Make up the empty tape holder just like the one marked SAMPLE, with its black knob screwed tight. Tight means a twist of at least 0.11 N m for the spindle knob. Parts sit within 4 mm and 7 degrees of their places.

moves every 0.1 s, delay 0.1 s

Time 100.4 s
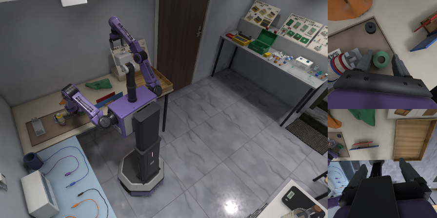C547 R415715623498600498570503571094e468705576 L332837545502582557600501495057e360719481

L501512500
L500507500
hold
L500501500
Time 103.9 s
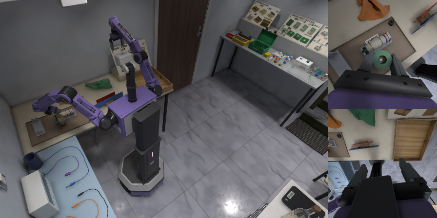C547 R415715623498600498570503571094e468705576 L302799511507582557599501487047e365706463

L500508500
L500514499
L500517499
L499519499
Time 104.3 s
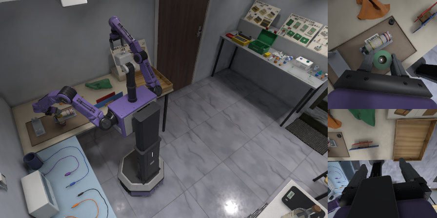C547 R415715623498600498570503571094e468705576 L302803510507582557599501487047e364708464

L499519500
L499518500
L499516500
L500513500
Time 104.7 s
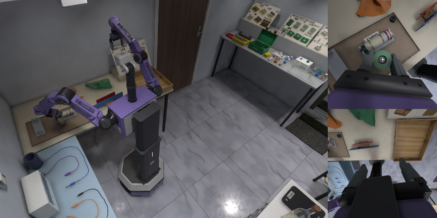C547 R415715623498600498570503571094e468705576 L302808510507582557599501487047e361710464

L500510500
hold
L500503500500500500514
L500501500500500500511
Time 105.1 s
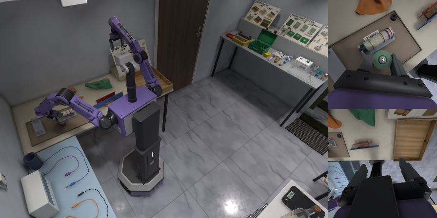C547 R415715623498600498570503571094e468705576 L302811510507582557599501487060e360711464

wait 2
L500499500
L500492500
L500482501
L500465500e515485501
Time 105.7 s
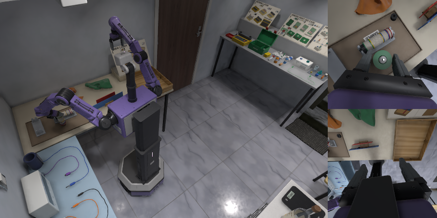C547 R415715623498600498570503571094e468705576 L302810510507582557599501487058e361711464

L500450500
L501439504499500501500
L504437510497500501500
L508449521494500501500
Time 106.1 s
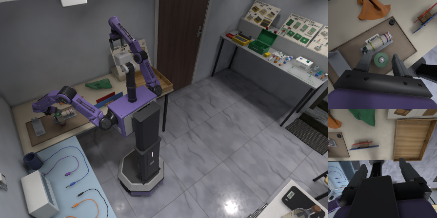C547 R415714623498600498570503571094e468705576 L302796511506582557599501487058e368704464

L512468532491500501489
L515495543487500501500
L516519550485500501500
L518535555483500502500e512516561
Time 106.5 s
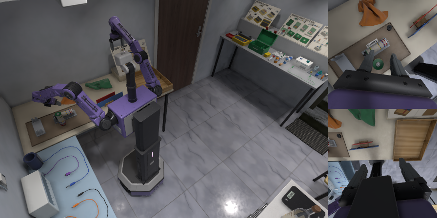C547 R415714623498600498570503571094e468704576 L305786520505587548599502487047e374702474

L519543557483500502500
L519545557483500502500
L519546557484500502500
L518546556484500502500
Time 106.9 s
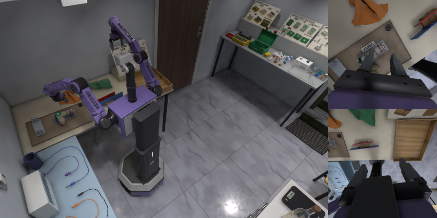C547 R415715623498600498570503571094e468705576 L311799537503595532599501487047e378710492

L518547556484500502500
L517548555484500502500e501547544
L516548554484500503500e495550536
L515546549486500503500
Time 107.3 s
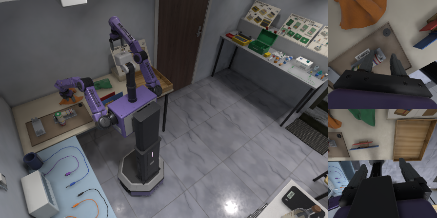C547 R415714623498600498570503571094e468705576 L316813553502599515599501486047e378724507

L513543541488500502500
L510537530492500502500
L506531520495500501500
L503522511
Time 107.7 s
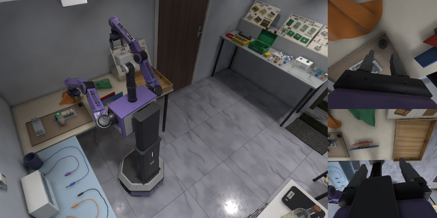C547 R415715623498600498570503571094e468705576 L320826565499600502599501486047e377738514

L500515505499500501500
hold
hold
hold
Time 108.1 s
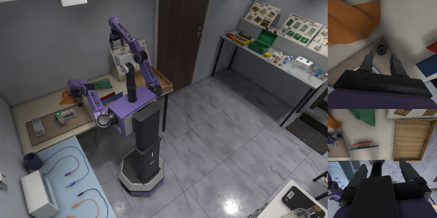C547 R415715623498600498570503571094e468705576 L321831567499600500599502486047e376741514

hold
L499505499
L499509498
L498516498
L497521498
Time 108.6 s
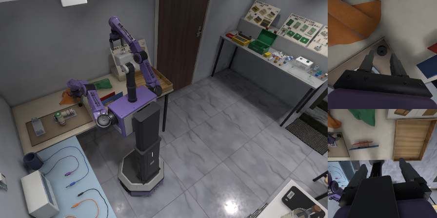C547 R415715623498600498570503571094e468705576 L321832567498600500599502486047e376743515

L498522499
L499520499
L501515499
L501510499
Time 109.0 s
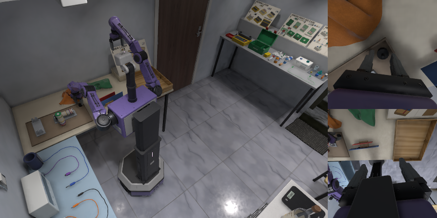C547 R415715623498600498570503571094e468705576 L320839567498600500599502486047e374747515

L501506500
hold
hold
hold
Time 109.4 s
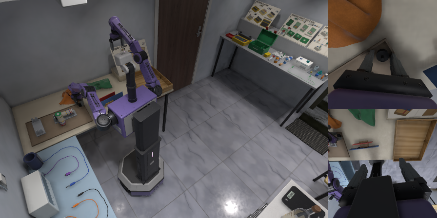C547 R415715623498600498570503571094e468705576 L320841566498600500599502486047e374747515

L500500500500500500478
hold
hold
hold
